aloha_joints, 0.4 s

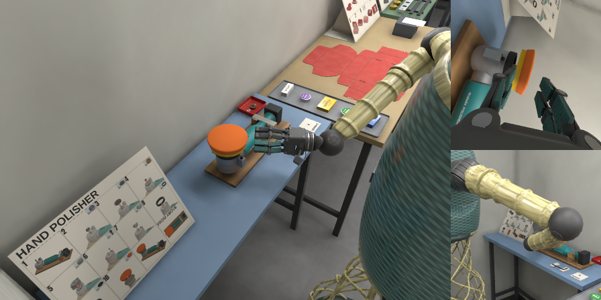R joints 43 69 87 130 -70 46 32, 578 -178 160, 86 50 0, 0 0 100, 49. Torso joints 804. Base. Camera 162 527 929, 44 -55 -71, -80 -59 -4
[0.748, 1.210, 1.511, 2.276, -1.219, 0.802, 0.566, 0.44, 0.804, 0.000, 0.000, 0.000]

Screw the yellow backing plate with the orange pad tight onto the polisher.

[0.749, 1.188, 1.506, 2.244, -1.235, 0.800, 0.580, 0.44, 0.804, 0.000, 0.000, 0.000]
